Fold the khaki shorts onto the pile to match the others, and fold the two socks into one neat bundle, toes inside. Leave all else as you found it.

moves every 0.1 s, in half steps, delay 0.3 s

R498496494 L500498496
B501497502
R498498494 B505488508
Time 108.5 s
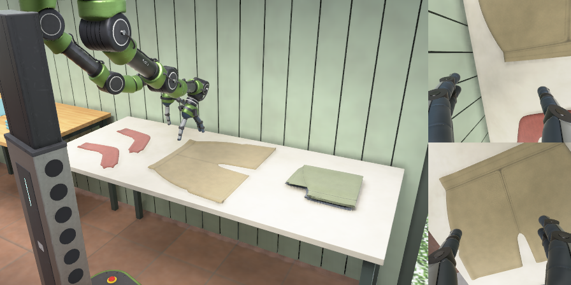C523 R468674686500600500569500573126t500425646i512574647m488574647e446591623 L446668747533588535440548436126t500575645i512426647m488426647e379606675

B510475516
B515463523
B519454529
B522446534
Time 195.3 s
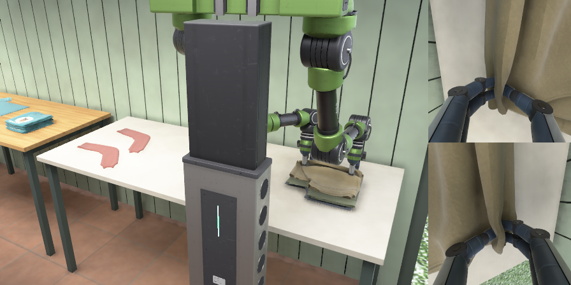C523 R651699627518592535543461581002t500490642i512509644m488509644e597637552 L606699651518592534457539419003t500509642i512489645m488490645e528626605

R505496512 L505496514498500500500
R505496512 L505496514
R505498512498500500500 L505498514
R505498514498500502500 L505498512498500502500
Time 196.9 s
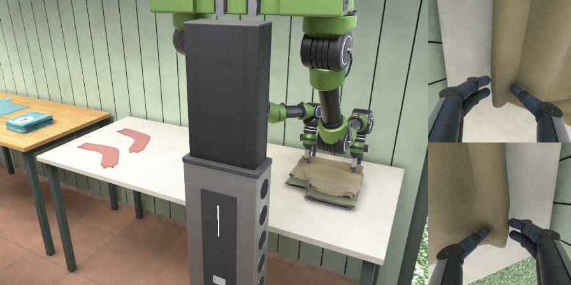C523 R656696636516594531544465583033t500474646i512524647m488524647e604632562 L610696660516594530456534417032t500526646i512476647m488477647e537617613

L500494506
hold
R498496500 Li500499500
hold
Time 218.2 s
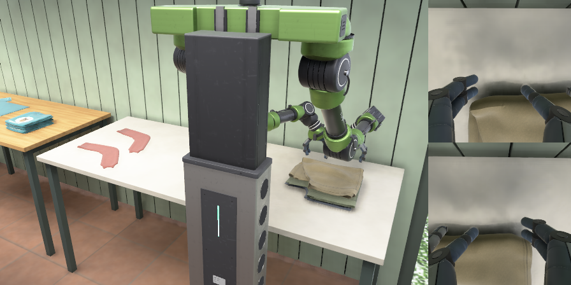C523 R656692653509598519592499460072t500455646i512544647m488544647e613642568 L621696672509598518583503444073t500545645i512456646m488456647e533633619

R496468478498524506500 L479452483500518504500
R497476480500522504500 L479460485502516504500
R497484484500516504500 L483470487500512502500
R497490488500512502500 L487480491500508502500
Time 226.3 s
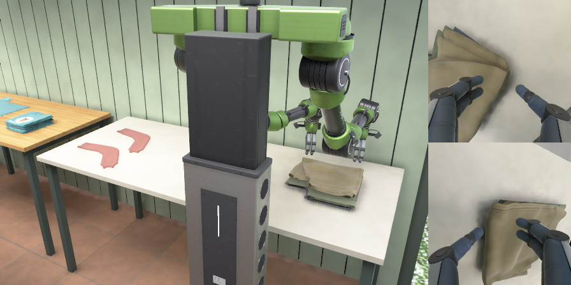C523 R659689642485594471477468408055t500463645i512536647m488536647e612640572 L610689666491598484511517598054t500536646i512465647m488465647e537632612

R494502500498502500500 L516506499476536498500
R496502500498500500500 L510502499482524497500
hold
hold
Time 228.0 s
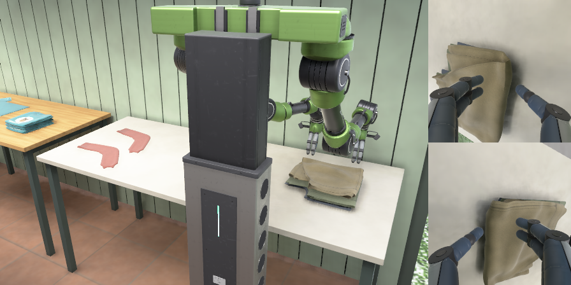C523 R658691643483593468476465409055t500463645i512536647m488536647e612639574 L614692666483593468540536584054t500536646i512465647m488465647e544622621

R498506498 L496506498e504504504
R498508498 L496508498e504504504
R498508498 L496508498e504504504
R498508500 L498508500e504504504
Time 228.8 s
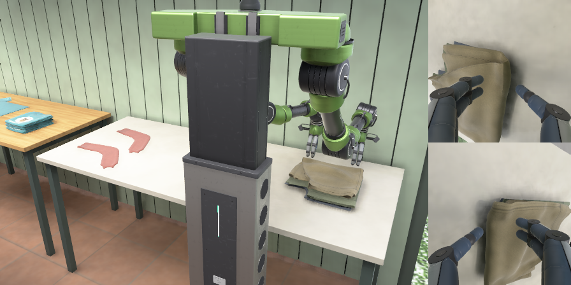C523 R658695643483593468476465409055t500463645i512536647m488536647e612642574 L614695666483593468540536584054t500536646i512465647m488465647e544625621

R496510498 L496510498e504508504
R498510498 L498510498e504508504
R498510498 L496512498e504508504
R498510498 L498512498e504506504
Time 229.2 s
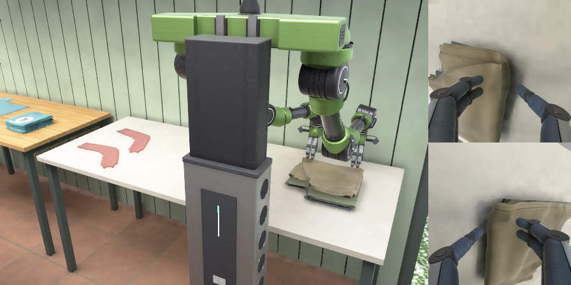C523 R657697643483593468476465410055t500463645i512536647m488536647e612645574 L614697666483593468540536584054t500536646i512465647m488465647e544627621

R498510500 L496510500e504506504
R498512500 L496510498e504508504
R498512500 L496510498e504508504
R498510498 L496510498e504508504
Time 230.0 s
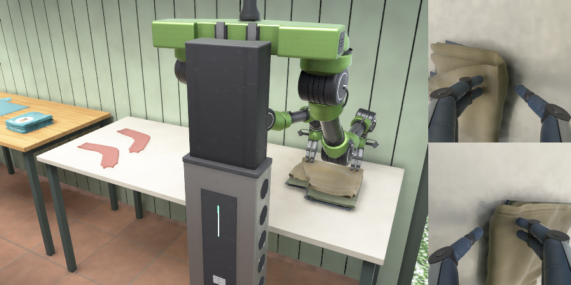C523 R658701643483593468476465410055t500463645i512536647m488536647e612649574 L614701666483593468540536584054t500536646i512465647m488465647e544632621

R498508500 L496508498m500500499e504504504
R498508500 L496508498e504504504
R498508500 L496508500e504504504
R498506498 L498506500e504504504
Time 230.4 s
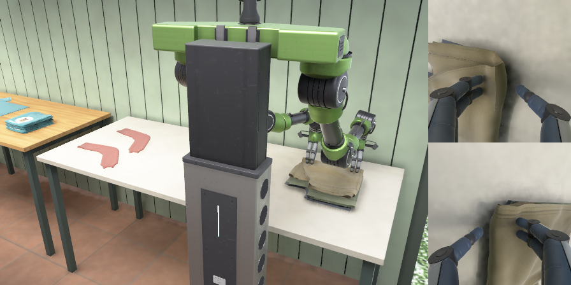C523 R657703643483593468476465409055t500463645i512536647m488536647e612651574 L614704666483593468540536584054t500536646i512465647m488465647e544634621

R498506498 L498506498
R498506498 L498506498
R498498498 L496498498
L496496500m500502501
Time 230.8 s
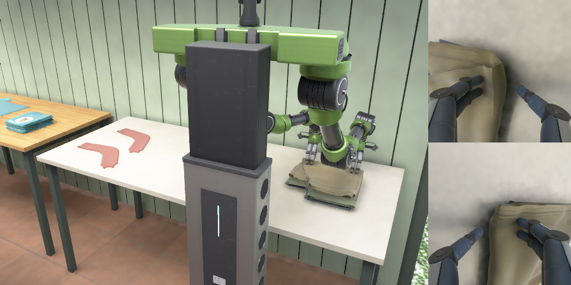C523 R658705643483593468476465410055t500463645i512536647m488536647e612653574 L614705666483593468540536584055t500536646i512465647m488464646e544636621

Ri500499500m500499500
hold
Lm500502500
Rt500503500i500497500m500496500 L498498498t500497500i500503500m500504500
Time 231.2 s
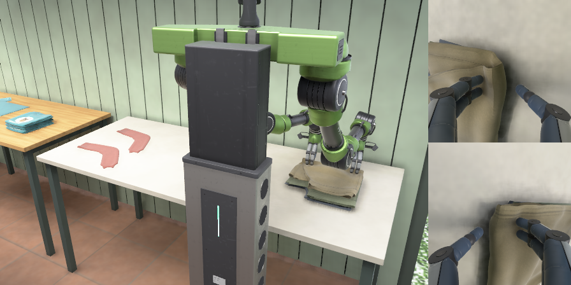C523 R658705643483593468476465410055t500463645i512536647m488536647e613653574 L614705666483593468540536584055t500536646i512465647m488464647e544636621

R496498498t500505499i500496499 L496498496t500495499i500504499m500505499
R496498494t500502500i500498500m500498500 L496496494t500498500i500502500m500503500
R495496492t500503500i500497500m500497500 L495496492t500496500i500503500m500504500
R497496492t500511498i500491499m500490498 L495496492t500489498i500509499m500510499
R495496492t500505500i500495500m500495500 L493498492t500495500i500505500m500505500
R495496492t500504500i500496500m500495500 L493496492i500501500
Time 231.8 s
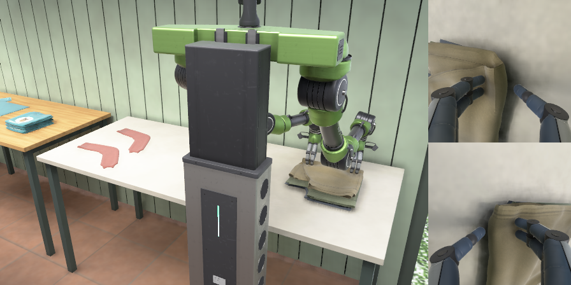C523 R657704642483593468476465410050t500466645i512534646m488534647e612654574 L614705665483593468540536584049t500533645i512467646m488466647e544637621

R495496492t500501501i500496500m500496500 L493498492t500492498i500507499m500509498
R495496492t500503501m500496501 L493496492t500480493i500515496m500516495
R495496492t500504500i500496500m500496500 L493496492t500475490i500520494m500521494
R495496492t500505500i500496500m500495500 L493496492t500481492i500517495m500518495
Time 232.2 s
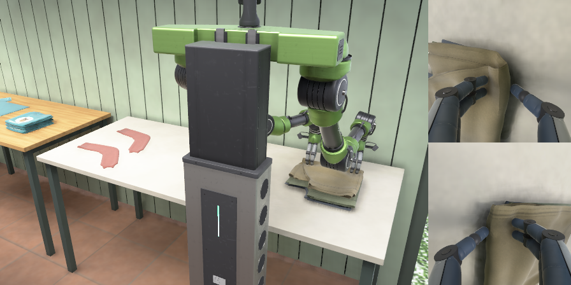C523 R657704641483593468476465410038t500473645i512528646m488528646e612654573 L613704664483593468540536584037t500527645i512472646m488472647e543638620

R495496492t500505500i500496501m500495500 L493496492t500487495i500513496m500514496
R495496492t500505500i500496501m500495500 L493498492
R495496492t500505500i500496500m500495500 L493498492t500488496i500513496m500513496
R495498492t500505500i500495500m500495500 L491498493t500487495m500513496
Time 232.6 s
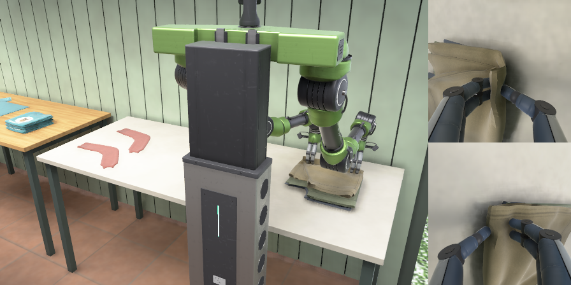C523 R657703640483593468476465410029t500477645i512524646m488523647e611655572 L613704663484593468540536584006t500509639i512486643m488486643e542639619

R495498492t500506500i500495500m500495500 L491498493i500514495m500514495
R495496492i500495500m500494500 L491500493t500486494i500515495
Rt500504498i500498499m500497499 Lm500515495
Rt500514494i500491496m500490496 L494502494t500485493i500515494
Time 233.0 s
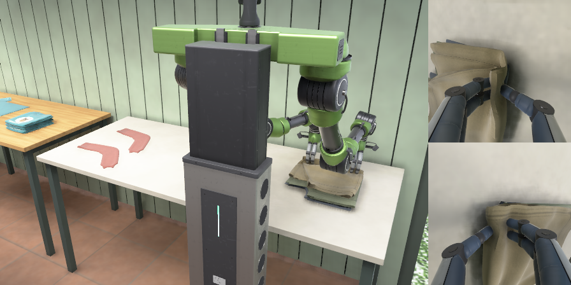C523 R656703639483593468476465409022t500480646i512519647m488519647e611656571 L613703662484593468540536584005t500508640i512486644m488487644e542641618

Rt500522490i500484494m500484493 L494502496m500515494
Rt500527487i500481493m500480492 Lt500484493i500516494m500515494
R498500496i500484494
Rm500483493 L492502497t500484492i500516493
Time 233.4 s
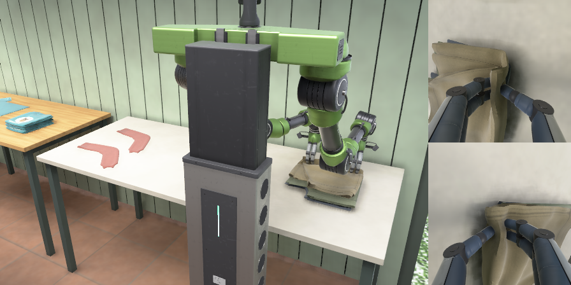C523 R656703638483593468476465409012t500486644i512514645m488515646e611656570 L612703661484593468540536584004t500508641i512487645m488487645e541641617

Li500517493m500516494
Ri500484493
Lm500516493
Lt500483492
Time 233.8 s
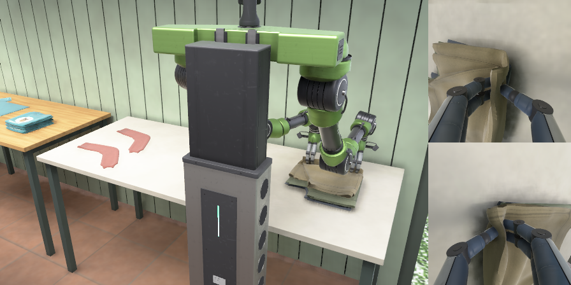C523 R656702638483593468476465409004t500490643i512512645m488512645e611656570 L612702661484593468540536584004t500508641i512487645m488487645e541642617

hold
hold
Lm500517493
Lt500483491
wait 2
R498496498 L494500498
R498484498e502482502 L494488498e502480504
R498466498e502464502 L494470498e502462504
R498448498m500483493e502448502 L494450498e502448504
R498436498e502444504 L496438498e502444504
R498436498e504444504 L496436500e502444504
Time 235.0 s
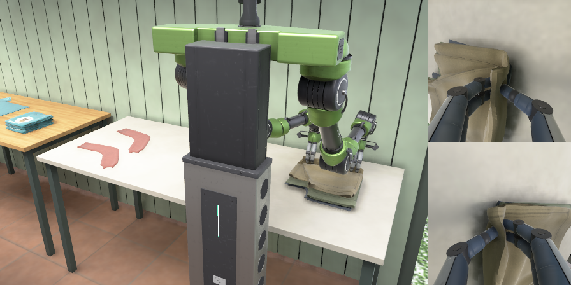C523 R656701638483593468476465410004t500491643i512511645m488512645e611656570 L612701661484593468540536584004t500508642i512487645m488487645e541641617

R500440500e504444506 L496442500e504444504
R500450500e502446504 L496450500e502444504
R500464500e502450502 L496464500e504446504
R498480498
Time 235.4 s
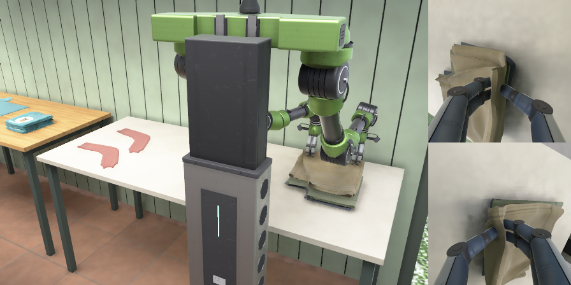C523 R656691638483593468476465410004t500491643i512511645m488512645e611647570 L612691661484593468540536584004t500508642i512487645m488487645e541633617

hold
hold
hold
hold
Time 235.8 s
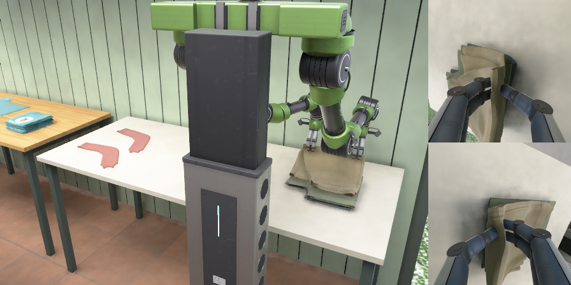C523 R656685638483593468476465409004t500491643i512511645m488512645e611639570 L612685661483593468540536584004t500508642i512487645m488487645e541624617

hold
R498492498 L496492498
R498482498e502480504 L498482498e504478504
R498468500e502464504 L498468498e504462504
R498452500e502450504 L498452500e504448504
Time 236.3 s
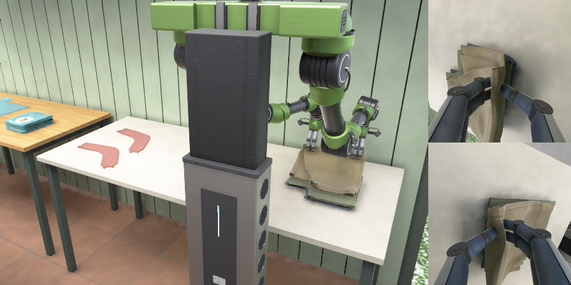C523 R656685638483593468476465409004t500491643i512511645m488512645e610639570 L612686661483593468540536584004t500508642i512487645m488487645e541624617

R498440498e504446506 L496440498e502446504
R498434498e504444506 L496436498e502446504
R498438498e504444506 L496440498e502444504
R498440500e504444506 L496442500e502444504
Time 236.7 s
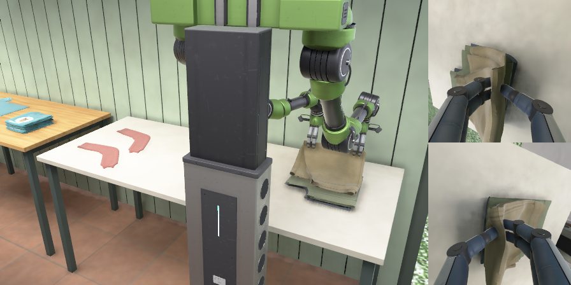C523 R656680638483593468476465410004t500491643i512511645m488512645e610634570 L612680661483593468540536584004t500508642i512487645m488487645e541620617

R498446500e502446504 L496446500e502444504
R498448500e502446504 L496446500e502444504
R498448498e502446504 L496448498e502444504
R498448498e502446504 L496448498e502444504
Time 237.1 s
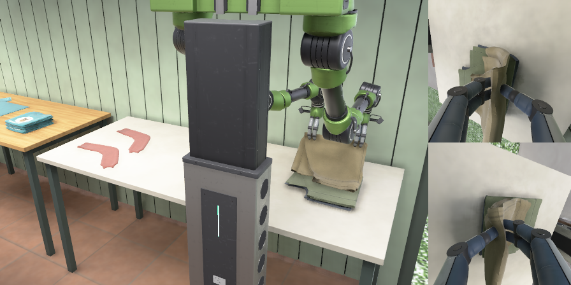C523 R656669638483593468476465410004t500491643i512511645m488512645e611625570 L612669661483593468540536584004t500508642i512487645m488487645e541611617

R498446498e502446504 L496448498e502444504
R498446498e502446504 L496446498e504444504
R498446498e502446504 L496446500e504444504
R498446498e502446504 L496448500e504444504
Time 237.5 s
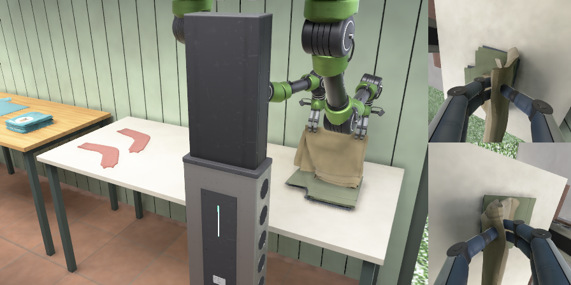C523 R656660638483593468476465409004t500491643i512511645m488512645e611616570 L612660661483593468540536584004t500508642i512487645m488487645e541602617

R498446498e502446504 L496448500e502444504
R496452498e502446504 L496452498e502444504
R496462498e502448504 L496462498e502446504
R496478498 L496478498e502462504
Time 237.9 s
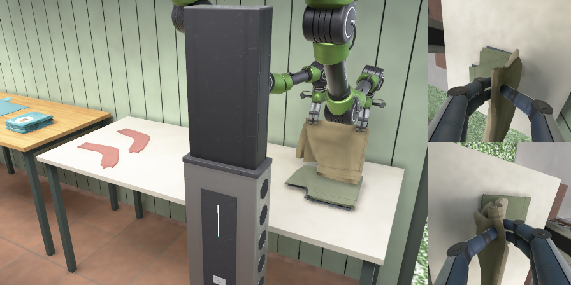C523 R656652638483593468476465409004t500491643i512511645m488512645e611607570 L612652661483593468540536584004t500508642i512487645m488487645e541593617

Rm500483492
R498496498
hold
hold
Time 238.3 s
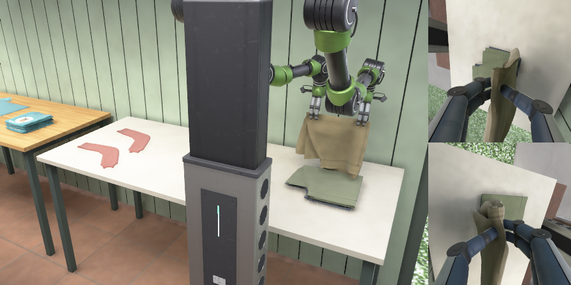C523 R656646638483593468476465409004t500491643i512511645m488512645e610599570 L612646661483593468540536584004t500508642i512487645m488487645e541585617

hold
L494496498
hold
hold
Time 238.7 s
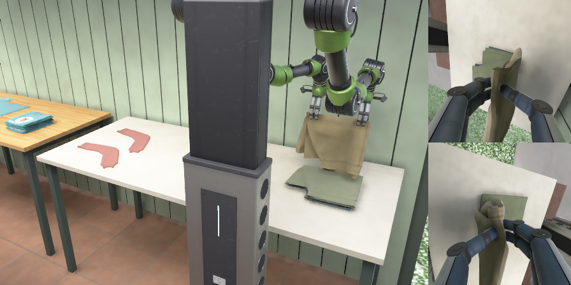C523 R656646638483593468476465409004t500491643i512511645m488512645e610599570 L612646661483593468540536584004t500508642i512487645m488487645e541584617

hold
hold
hold
hold
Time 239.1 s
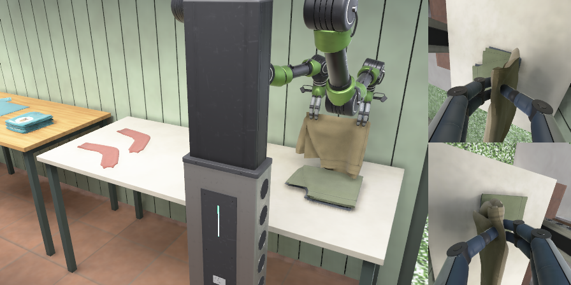C523 R656646638483593468476465409004t500491643i512511645m488512645e610599570 L612646661483593468540536584004t500508642i512487645m488487645e541585617

L496496498
hold
hold
hold
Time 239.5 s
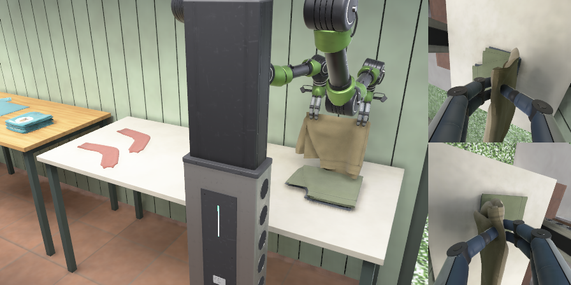C523 R656646638483593468476465409004t500491643i512511645m488512645e610599570 L612646661483593468540536584004t500508642i512487645m488487645e541584617

hold
hold
hold
hold
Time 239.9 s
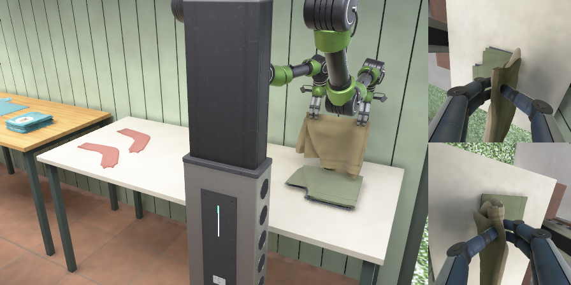C523 R656646638483593468476465409004t500491643i512511645m488512645e610599570 L612646661483593468540536584004t500508642i512487645m488487645e541584617

hold
hold
hold
hold
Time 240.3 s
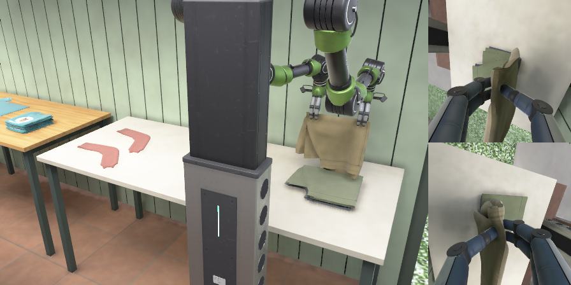C523 R656646638483593468476465409004t500491643i512511645m488512645e610599570 L612646661483593468540536584004t500508642i512487645m488487645e541584617

hold
hold
hold
hold
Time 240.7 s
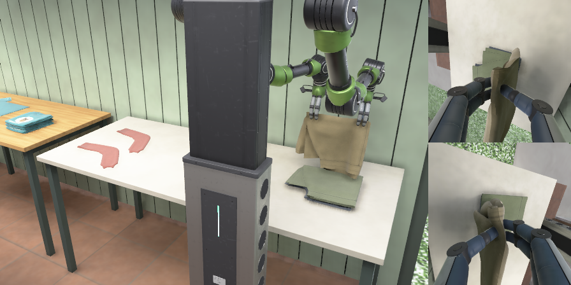C523 R656646638483593468476465409004t500491643i512511645m488512645e610599570 L612646661483593468540536584004t500508642i512487645m488487645e541584617

hold
hold
hold
hold
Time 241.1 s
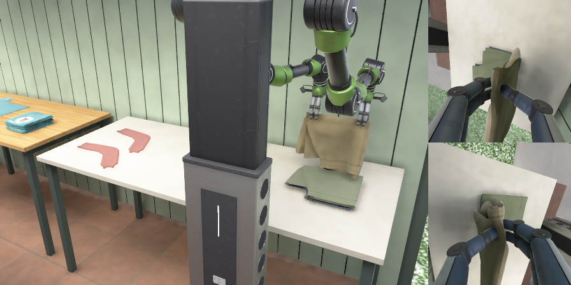C523 R656646638483593468476465409004t500491643i512511645m488512645e610599570 L612646661483593468540536584004t500508642i512487645m488487645e541584617

hold
hold
hold
hold
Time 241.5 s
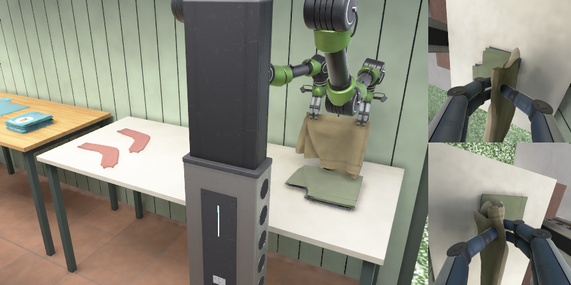C523 R656646638483593468476465409004t500491643i512511645m488512645e610599570 L612646661483593468540536584004t500508642i512487645m488487645e541584617

hold
hold
hold
hold
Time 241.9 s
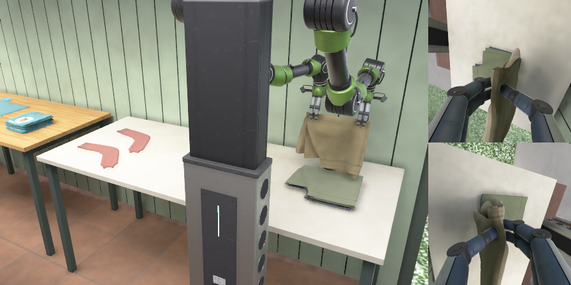C523 R656646638483593468476465409004t500491643i512511645m488512645e610599570 L612646661483593468540536584004t500508642i512487645m488487645e541584617

hold
R493496492 L491498493
R489496487 L489496485
R484496477502500498500 L484496477502500500500
